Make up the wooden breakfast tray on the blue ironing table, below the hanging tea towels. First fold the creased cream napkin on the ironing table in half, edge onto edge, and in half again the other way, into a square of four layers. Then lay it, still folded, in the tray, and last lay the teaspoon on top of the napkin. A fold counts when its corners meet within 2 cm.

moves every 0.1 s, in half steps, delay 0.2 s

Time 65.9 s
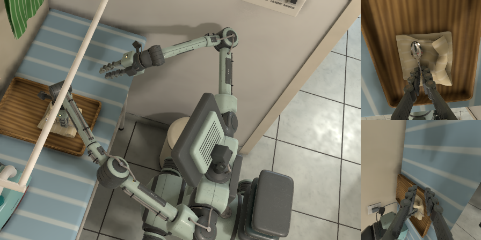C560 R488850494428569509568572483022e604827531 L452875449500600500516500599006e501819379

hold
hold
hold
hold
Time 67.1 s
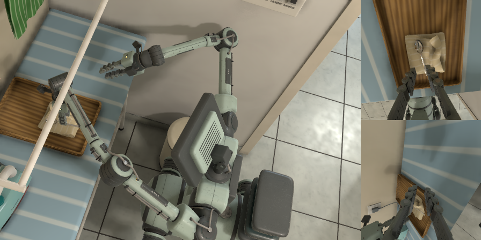C560 R488850494428569509568572483022e604827531 L454859446500600500516500599028e503813379

L554464412e495450381
L554468409e504460385
L554468409e509468394
L554468409e514472400
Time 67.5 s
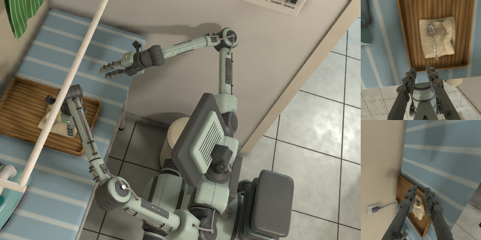C560 R488850494428569509567572483022e604827531 L464850429499600501515499599028e501800355

L554468409e521478403
L555468411e526484407
L554468412e529488413
L550470414e529492417
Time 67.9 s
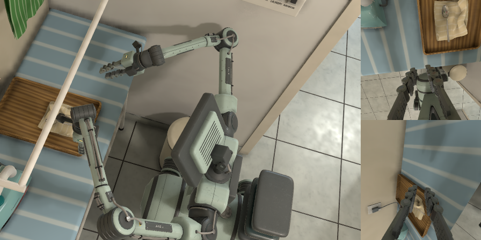C560 R488850494428569509568572483022e604827531 L476843409499600501515499599028e505794332

L546474423e529496429
L535480444
L521488465
L509496483
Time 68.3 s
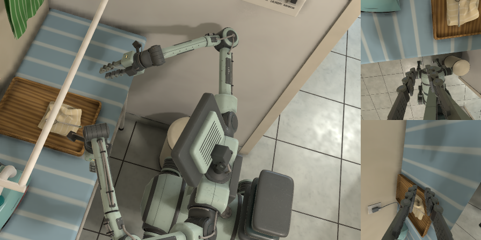C560 R488850494428569509567572484022e604827531 L487837391499600501515499599028e512792313

hold
hold
hold
hold
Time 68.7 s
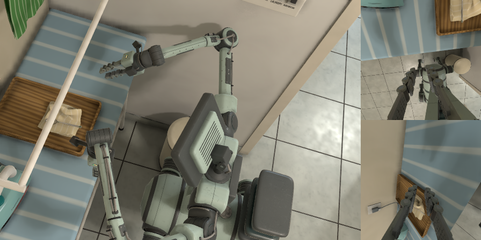C560 R488850494428569509568572483022e604827531 L489836388500600501515499599028e514792308

hold
hold
hold
hold
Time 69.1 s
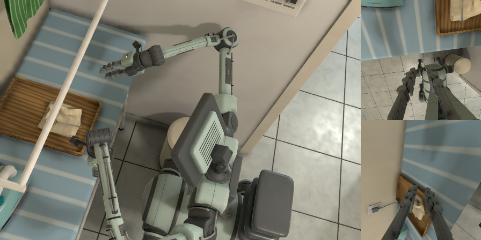C560 R488850494428569509567572483022e604827531 L489836388500600500515500599028e513792309

hold
hold
hold
hold
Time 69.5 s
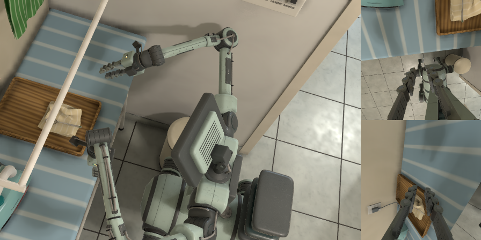C560 R488850494428569509567572483022e604827531 L489836388500600500515500599028e513792309

done
